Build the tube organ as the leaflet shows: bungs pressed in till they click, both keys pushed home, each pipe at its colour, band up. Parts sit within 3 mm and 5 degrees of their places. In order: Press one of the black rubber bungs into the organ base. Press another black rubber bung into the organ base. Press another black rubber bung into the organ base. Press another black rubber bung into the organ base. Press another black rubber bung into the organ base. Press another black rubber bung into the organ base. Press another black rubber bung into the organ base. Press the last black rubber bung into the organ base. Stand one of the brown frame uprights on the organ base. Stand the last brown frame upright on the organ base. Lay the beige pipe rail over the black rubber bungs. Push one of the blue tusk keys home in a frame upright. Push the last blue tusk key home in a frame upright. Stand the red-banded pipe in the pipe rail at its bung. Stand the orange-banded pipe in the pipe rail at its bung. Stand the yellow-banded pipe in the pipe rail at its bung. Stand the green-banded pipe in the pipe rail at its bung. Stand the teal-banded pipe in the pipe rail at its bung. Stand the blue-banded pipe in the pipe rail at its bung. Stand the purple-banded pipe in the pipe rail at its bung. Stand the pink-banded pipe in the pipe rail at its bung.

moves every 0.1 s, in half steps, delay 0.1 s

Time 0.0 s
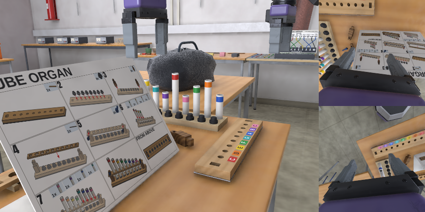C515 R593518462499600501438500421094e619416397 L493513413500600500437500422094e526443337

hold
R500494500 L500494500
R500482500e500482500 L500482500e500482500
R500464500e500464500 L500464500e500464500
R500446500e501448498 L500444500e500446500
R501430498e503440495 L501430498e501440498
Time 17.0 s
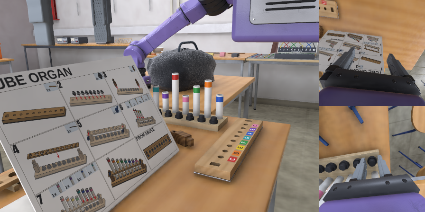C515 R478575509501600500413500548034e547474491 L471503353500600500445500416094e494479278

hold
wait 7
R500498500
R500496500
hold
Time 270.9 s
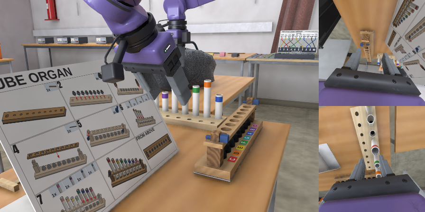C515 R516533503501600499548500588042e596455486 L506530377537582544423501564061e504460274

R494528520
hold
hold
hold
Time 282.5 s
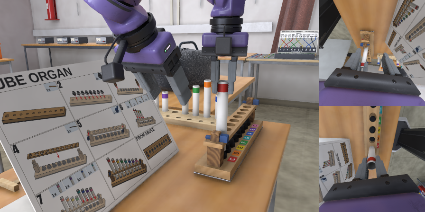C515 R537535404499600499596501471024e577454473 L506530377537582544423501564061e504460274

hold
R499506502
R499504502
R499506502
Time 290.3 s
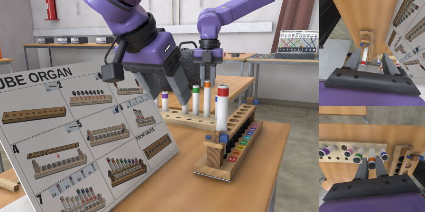C515 R543549491499600500596501471023e620459494 L506530377537582544423501564061e504460274

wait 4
R500490500
R500480500
R502466501
R503454499
R500442490
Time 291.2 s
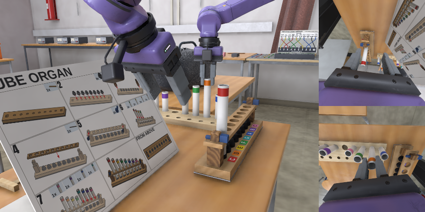C515 R543547491499600500596501471023e620458494 L506530377537582544423501564061e504460274

R494436477
R485434451
R478438426
R476444408
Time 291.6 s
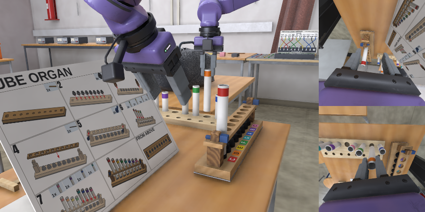C515 R542536487499600500596501471023e621453494 L506530377537582544423501564061e504460274

R476448398
R481454394
R486460390
R488468390
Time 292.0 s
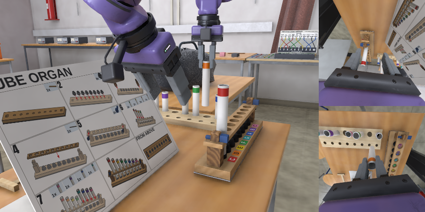C515 R539529474499600500596501471023e617450492 L506530377537582544423501564061e504460274

R490472391
R491474389
R490474388
R492474385
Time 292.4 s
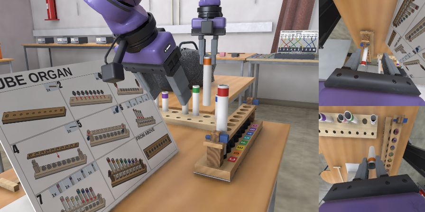C515 R537525457499600500596501471023e611448491 L506530377537582544423501564061e504460274

R492474385
R496476383
R501480382
R510486383
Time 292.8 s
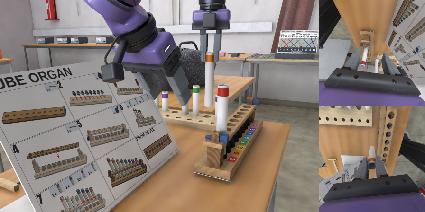C515 R536521440499600500596501471023e602445487 L506530377537582544423501564061e504460274

R520494387
R529502398
R533510413
R530522436
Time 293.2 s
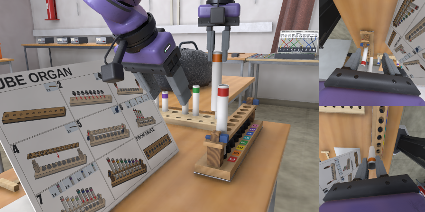C515 R538519422499600500596501471023e593444482 L506530377537582544423501564061e504460274

R523530455
R513534475
R506532487
R503522495
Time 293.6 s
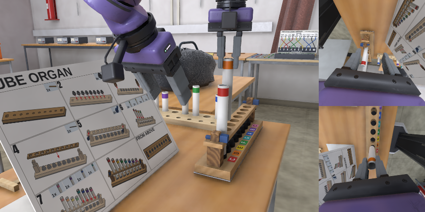C515 R542523414499600500596501471023e588445480 L506530377537582544423501564061e504460274

R501512498
hold
hold
hold
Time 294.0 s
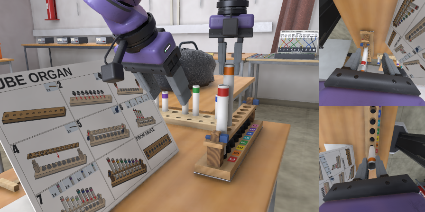C515 R542526413499600500596501471023e587447479 L506530377537582544423501564061e504460274

hold
R500502500
R500504500
R500508500
R498512499
R498514499
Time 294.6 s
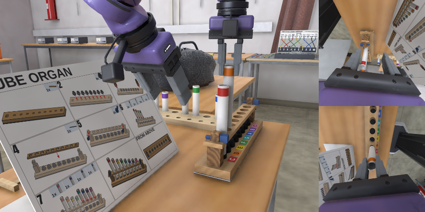C515 R542526413499600500596501471023e587447479 L506530377537582544423501564061e504460274

R500512500
R500510500
R502508501
R500510500
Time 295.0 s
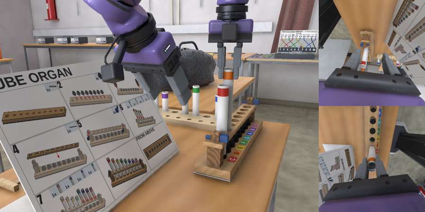C515 R542528413499600500596501471023e587448479 L506530377537582544423501564061e504460274

R502512501
R500500500
hold
hold
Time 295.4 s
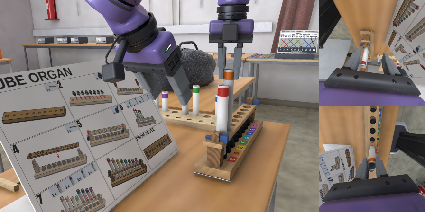C515 R542528413499600500596501471023e587448479 L506530377537582544423500564061e504460274

hold
hold
hold
hold
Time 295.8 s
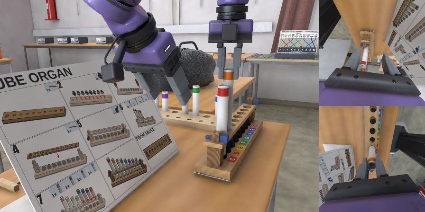C515 R542528413499600500596501471023e587448479 L506530377537582544423501564061e504460274

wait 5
R502500501
R501500503
hold
R501500503
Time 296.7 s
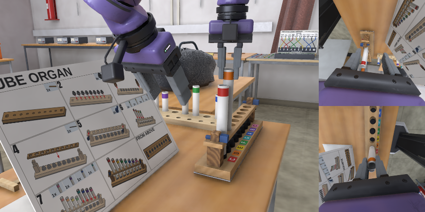C515 R542528413499600500596501471023e587448479 L506530377537582544423501564061e504460274

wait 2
R501502503
R499504502
R500506500
R500506500
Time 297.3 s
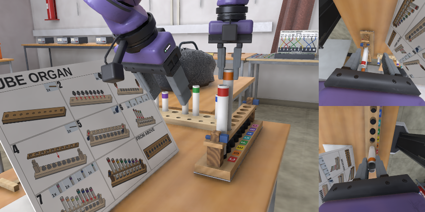C515 R542529414499600500596501471023e587448480 L506530377537582544423501564061e504460274

R501506498
R501508498
R501510498
R500512500
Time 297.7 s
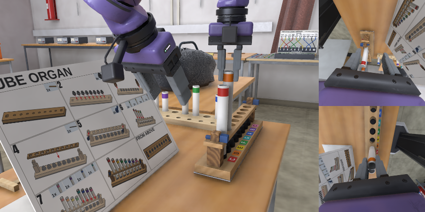C515 R542530413499600500596501471023e587449479 L506530377537582544423501564061e504460274

R500514500
R500516500
R500516500
R500516500
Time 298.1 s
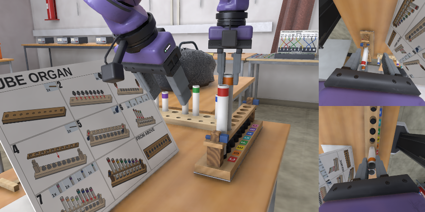C515 R542532413499600500596501471023e586450479 L506530377537582544423501564061e504460274

R500516500
R500516500
R500516500
R500514500
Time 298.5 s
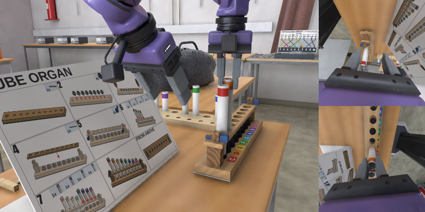C515 R542535413499600500596500471023e585451479 L506530377537582544423501564061e504460274

R500514500
R500512500
R500512500
R502510501
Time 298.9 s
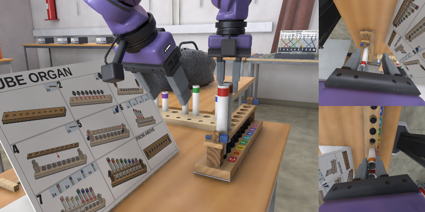C515 R542537413499600500596501471023e585452479 L506530377537582544423501564061e504460274

R502510501
R502510501
R502510501
R502510501
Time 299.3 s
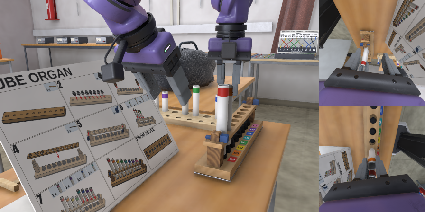C515 R542538413499600500596501471023e585453479 L506530377537582544423501564061e504460274

R502512501
R502514501
R500498500
hold
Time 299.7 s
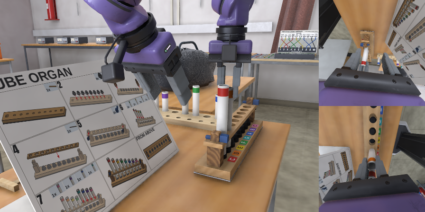C515 R542540413499600499596501471023e585454479 L506530377537582544423501564061e504460274

R500488500
hold
hold
hold
